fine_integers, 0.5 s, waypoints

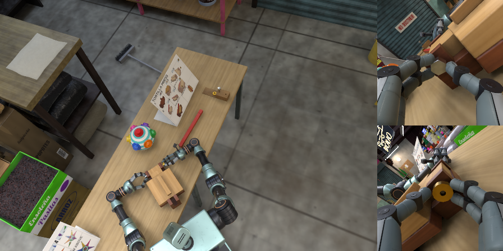R 589 -137 59, 1 100 0, 72 -1 -69, 27, tips 0 -21 145, 12 22 147, -12 23 147. L 591 23 56, -1 -100 0, -69 1 -73, 14, tips 0 16 145, 12 -15 146, -12 -15 146. Base. Camera -145 -68 1845, 43 -17 -88, -55 -83 -11
58861,-13651,5936,-14819,-6232,-6382,2669,0,-2148,14468,1151,2187,14651,-1152,2276,14656,59144,2323,5605,7004,-17797,17700,1380,0,1575,14472,1152,-1543,14551,-1151,-1488,14584,0,0,0

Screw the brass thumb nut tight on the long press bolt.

58858,-13653,5766,-10224,-14653,-14780,2996,0,-2449,14577,1152,2303,14647,-1151,2303,14663,59154,2333,5897,13295,-9800,9733,0,0,-789,13327,1152,490,13674,-1152,413,13777,-9,8,2
